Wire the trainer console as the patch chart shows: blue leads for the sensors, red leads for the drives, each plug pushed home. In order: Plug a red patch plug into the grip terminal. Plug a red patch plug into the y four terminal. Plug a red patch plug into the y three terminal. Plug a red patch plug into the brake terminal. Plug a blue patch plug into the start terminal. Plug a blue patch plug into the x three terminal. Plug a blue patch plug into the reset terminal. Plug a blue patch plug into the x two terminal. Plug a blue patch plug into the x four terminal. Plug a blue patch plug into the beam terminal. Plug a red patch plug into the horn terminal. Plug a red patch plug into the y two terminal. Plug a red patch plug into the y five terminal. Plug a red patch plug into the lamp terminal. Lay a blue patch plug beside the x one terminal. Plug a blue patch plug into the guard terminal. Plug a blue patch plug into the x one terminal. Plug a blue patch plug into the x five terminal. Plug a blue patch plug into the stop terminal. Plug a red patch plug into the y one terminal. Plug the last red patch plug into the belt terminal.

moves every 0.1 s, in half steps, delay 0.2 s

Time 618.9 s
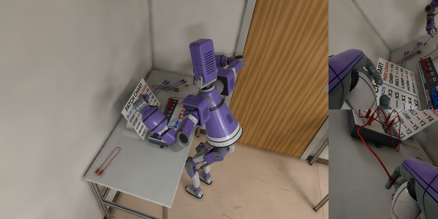C545 R575850687500600500416500446041t515509617i515585618m506544574r490540566e649777662 L469763521500596527500527404011t517471606i518435607m506457574r490460566e515765451

hold
hold
hold
hold
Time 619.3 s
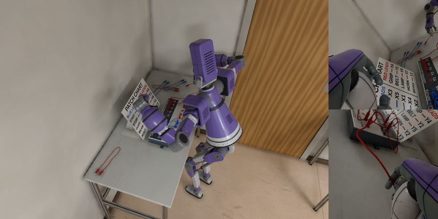C545 R575848687500600500416500446041t515509617i515585618m506544574r490540566e649777662 L469763521500596526500526404011t517471606i518435607m506457574r490460566e515765451

hold
R496506499497504503500t500497504i500504506
R493512496495508509500t500492508i500506508
R490518492490514516500t499486507i501513506
R488518492489520521500t501485503i501511502
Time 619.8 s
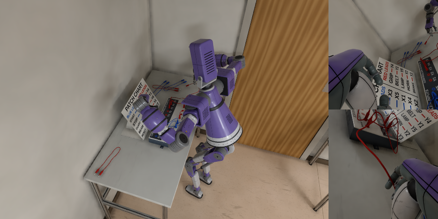C545 R575849687499600499416499446042t515508618i515587619m506544574r490540566e649777662 L469763521500596526500526404011t517471606i518435607m506457574r490460566e515765451

R486514491488524523500t501488499i501511499
R484506490489524526500t500493498i500506498
R487496489492520523500
R491484490494516517500
